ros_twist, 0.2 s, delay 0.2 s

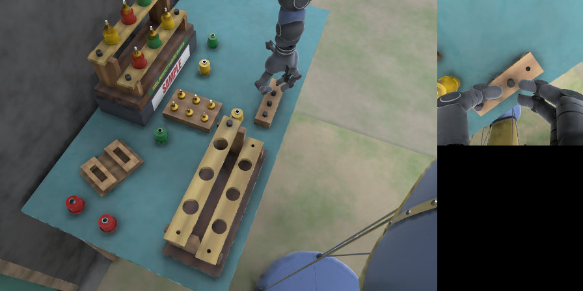R 635 -326 71, -1 0 -100, -37 -93 1, 26, tips 0 -25 159, 15 24 160, -15 23 160. Base. Camera 289 363 944, 33 -38 -86, -73 -68 2

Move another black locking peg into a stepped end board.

twist: {linear: {x: 0.006, y: 0.002, z: -0.076}, angular: {x: 0.00, y: 0.00, z: 0.00}}
gripper: {position: 0.026}
thumb: {thumb_x: 0.000, thumb_y: 0.000, thumb_z: 0.000}
index: {index_x: 0.000, index_y: 0.000, index_z: 0.000}
middle: {middle_x: 0.000, middle_y: 0.000, middle_z: 0.000}
cmd_vel: {linear: {x: 0.000, y: 0.000}, angular: {z: 0.00}}
